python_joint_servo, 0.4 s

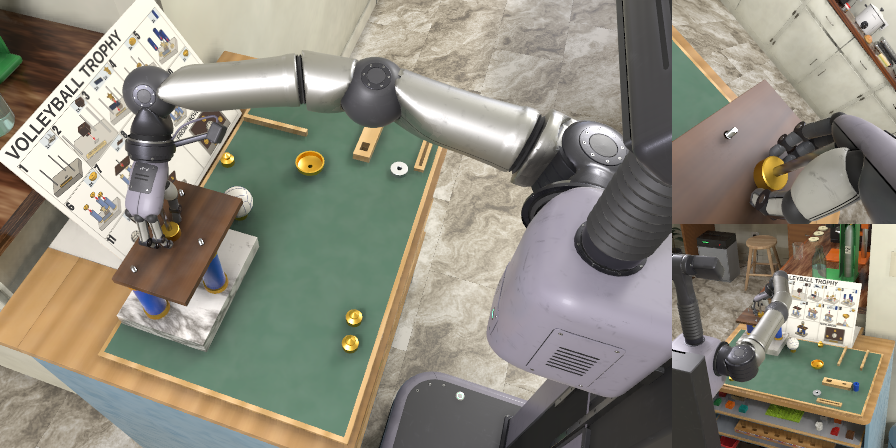R joints 99 8 72 34 -36 -79 -71, 597 20 176, -7 -1 -100, -5 100 -1, 29, tips 13 17 104, 20 60 105, 5 59 104, -9 36 47. Torso joints 744. Base. Camera 207 372 866, 19 -53 -83, -94 -33 -1
arm.servo_j([1.728, 0.140, 1.265, 0.600, -0.628, -1.380, -1.234])
arm.gripper.move(0.029)
arm.move_thumb(0.013, 0.017, 0.104)
arm.move_index(0.020, 0.060, 0.105)
arm.move_middle(0.005, 0.059, 0.104)
arm.move_ring(-0.009, 0.036, 0.047)
torso.move(0.744)
base.move(0.000, 0.000, 0.000)

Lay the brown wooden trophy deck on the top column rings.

arm.servo_j([1.727, 0.138, 1.265, 0.597, -0.628, -1.381, -1.235])
arm.gripper.move(0.045)
arm.move_thumb(0.013, 0.011, 0.104)
arm.move_index(0.020, 0.067, 0.105)
arm.move_middle(0.006, 0.072, 0.105)
arm.move_ring(-0.009, 0.035, 0.054)
